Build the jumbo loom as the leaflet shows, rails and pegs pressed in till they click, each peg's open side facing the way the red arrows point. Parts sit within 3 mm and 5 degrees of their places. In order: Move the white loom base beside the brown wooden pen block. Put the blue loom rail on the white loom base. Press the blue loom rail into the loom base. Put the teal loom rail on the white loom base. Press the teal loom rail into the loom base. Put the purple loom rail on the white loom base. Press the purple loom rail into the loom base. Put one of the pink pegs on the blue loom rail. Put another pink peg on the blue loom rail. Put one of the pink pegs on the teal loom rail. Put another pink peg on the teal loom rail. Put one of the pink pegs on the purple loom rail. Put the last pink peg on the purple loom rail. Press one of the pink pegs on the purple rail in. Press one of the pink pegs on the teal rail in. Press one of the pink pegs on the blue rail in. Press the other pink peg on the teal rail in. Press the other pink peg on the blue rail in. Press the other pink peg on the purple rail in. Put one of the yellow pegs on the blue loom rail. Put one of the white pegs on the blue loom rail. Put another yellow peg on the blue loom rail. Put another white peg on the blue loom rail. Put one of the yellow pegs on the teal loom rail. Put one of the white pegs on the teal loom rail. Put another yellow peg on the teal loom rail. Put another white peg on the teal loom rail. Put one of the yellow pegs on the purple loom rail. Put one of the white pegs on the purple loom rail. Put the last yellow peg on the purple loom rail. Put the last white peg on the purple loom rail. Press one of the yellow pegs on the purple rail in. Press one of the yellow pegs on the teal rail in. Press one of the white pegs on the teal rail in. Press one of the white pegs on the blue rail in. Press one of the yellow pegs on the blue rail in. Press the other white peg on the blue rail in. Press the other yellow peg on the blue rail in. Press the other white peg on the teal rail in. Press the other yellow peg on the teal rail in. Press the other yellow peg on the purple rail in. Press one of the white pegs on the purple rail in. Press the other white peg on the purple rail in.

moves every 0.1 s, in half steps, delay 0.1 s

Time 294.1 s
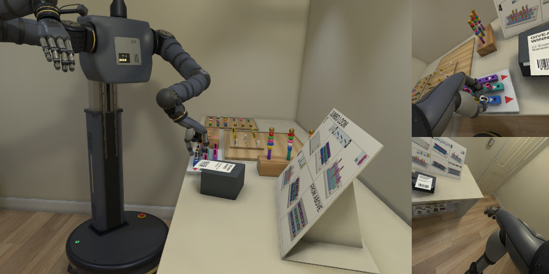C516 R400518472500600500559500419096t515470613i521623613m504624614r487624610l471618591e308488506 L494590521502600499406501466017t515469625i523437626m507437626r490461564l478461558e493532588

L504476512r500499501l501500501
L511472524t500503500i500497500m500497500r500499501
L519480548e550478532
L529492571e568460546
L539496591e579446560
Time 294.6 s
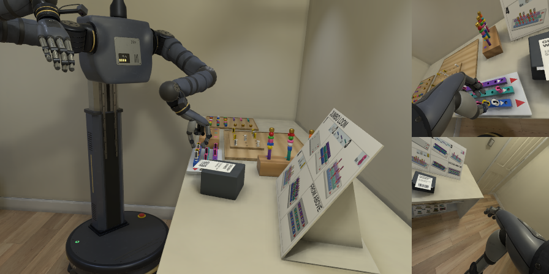C516 R400518471500600500559500419096t515470613i521623613m504624614r487624610l471618591e308489506 L496585528502600499406502466022t515472625i523434626m507434626r490460566l479461559e500529592

L546496603501502502500e579444573
L548498609e571462589
L545498609e557478595
L543498608e548482599
L541496610
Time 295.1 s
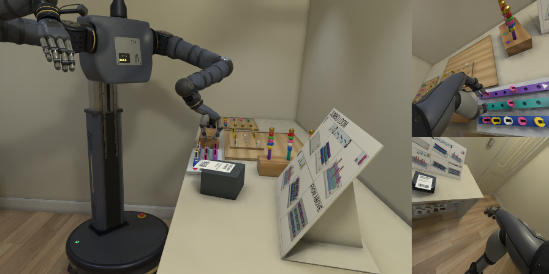C516 R400518472500600500559500419096t515470613i521623613m504624614r487624610l471618591e308488506 L508584556502600499406501467023t514472625i523434626m507434626r490460566l479461559e519518614

L539498611
L539498611501500502500
L539502614e516476616
L539504614e507472618
L538502609e497472618
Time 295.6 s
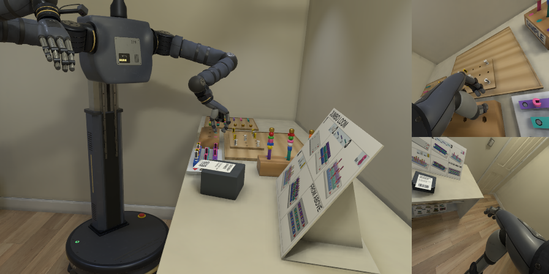C516 R400518472500600500559500419096t515470613i521623613m504624614r487624610l471618591e308488506 L518584586501600499405500467023t514472625i523434626m507434626r490460566l479461559e526513644

L537500605
L540496605501500502500
L543496608
L544500610
L543504608
